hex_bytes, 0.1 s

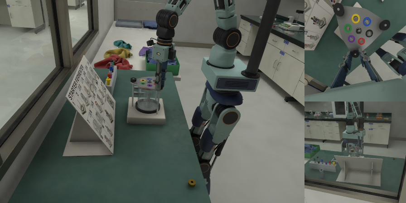R 69 437 921, 0 100 0, 48 0 88, 27. Base. Camera 642, 4 50 87, 100 -8 0

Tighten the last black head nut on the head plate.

8037FB8027FF801AA9FFF800800800
